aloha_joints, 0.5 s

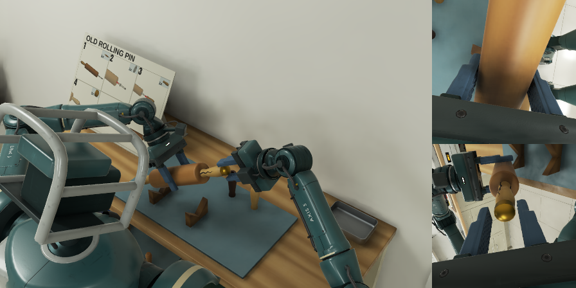R joints 72 51 -46 111 -68 71 -120, 439 -93 1130, 13 81 -57, 3 -58 -82, 33. L joints 94 40 -90 97 -62 67 -47, 463 58 1008, -9 -57 -82, -99 15 0, 54. Torso joints 369. Base. Camera -371 -533 1957, 67 39 -63, 50 -87 -1
[1.646, 0.705, -1.564, 1.689, -1.079, 1.177, -0.813, 0.49, 1.251, 0.891, -0.805, 1.939, -1.195, 1.231, -2.092, 0.30, 0.369, 0.000, 0.000, 0.000]

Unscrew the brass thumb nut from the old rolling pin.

[1.649, 0.707, -1.561, 1.690, -1.076, 1.179, -0.813, 0.40, 1.347, 0.936, -0.930, 1.943, -1.139, 1.164, -1.064, 0.30, 0.368, 0.000, 0.000, 0.000]
